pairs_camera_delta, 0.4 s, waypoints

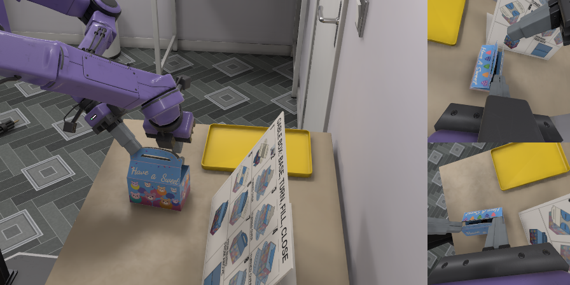R -81 7 1108, 10 44 89, 98 13 -17, 0. L -185 12 1154, 64 77 9, -23 31 -92, 0. Base. Camera 837, 0 -81 -59

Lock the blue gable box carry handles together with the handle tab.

R: position x=+0 y=+0 z=+0 grip=+1 | L: position x=-2 y=+5 z=-6 rotation rx=+19.4 ry=+2.8 rz=-3.7 | base forward=+0 left=+0 turn_left=+0.0
